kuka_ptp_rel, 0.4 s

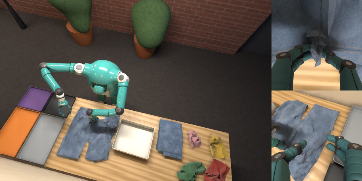R joints 88 94 -83 131 -113 37 -47, 475 -230 1031, 61 35 -71, 50 -87 0, 46, tips 0 -32 145, 12 31 147, -12 31 146. L joints 80 27 -79 92 -105 81 -8, 410 -6 820, 0 0 -100, 1 -100 0, 22, tips 0 18 146, 12 -21 147, -12 -20 147. Torso joints 482. Base. Camera 836 486 2483, -48 -6 -87, -23 97 5

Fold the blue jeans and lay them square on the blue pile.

R: GRIP(46.1)
L: GRIP(6.6)
L: SET_thumb({thumb_x 0.0, thumb_y -4.9, thumb_z 0.3})
L: SET_index({index_x 0.0, index_y 4.9, index_z 0.2})
L: SET_middle({middle_x 0.0, middle_y 4.3, middle_z 0.2})
